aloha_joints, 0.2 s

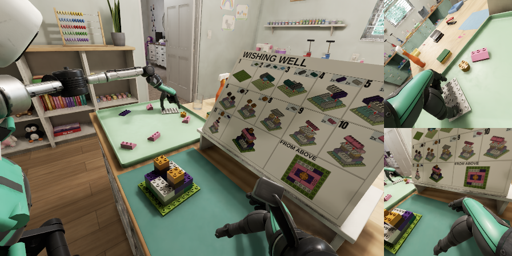R joints 93 108 -84 125 -52 33 -172, 463 -292 64, 0 70 -72, 100 0 0, 96, tips 15 -12 123, 21 106 124, 4 106 125, -13 107 122, -28 104 102. L joints 104 37 -79 39 100 -58 -32, 769 335 29, 1 0 -100, -88 47 -1, 47, tips 15 -10 124, 15 -101 125, 6 -44 75, -10 -40 66, -21 -39 60. Torso joints 104. Camera 222 -382 393, 63 62 -48, 72 -70 4
[1.808, 0.645, -1.378, 0.674, 1.741, -1.016, -0.564, 0.49, 0.015, -0.010, 0.124, 0.015, -0.101, 0.125, 0.006, -0.044, 0.075, -0.010, -0.040, 0.066, -0.021, -0.039, 0.060, 1.615, 1.887, -1.474, 2.188, -0.906, 0.576, -2.996, 1.00, 0.015, -0.012, 0.123, 0.021, 0.106, 0.124, 0.004, 0.106, 0.125, -0.013, 0.107, 0.122, -0.028, 0.104, 0.102, 0.104]

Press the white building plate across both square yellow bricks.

[1.808, 0.646, -1.378, 0.675, 1.741, -1.016, -0.564, 0.44, 0.015, -0.016, 0.124, 0.015, -0.102, 0.125, 0.006, -0.044, 0.075, -0.010, -0.040, 0.066, -0.021, -0.040, 0.060, 1.615, 1.887, -1.474, 2.188, -0.906, 0.576, -2.997, 1.00, 0.015, -0.012, 0.123, 0.021, 0.106, 0.124, 0.004, 0.106, 0.125, -0.013, 0.107, 0.122, -0.028, 0.104, 0.102, 0.104]
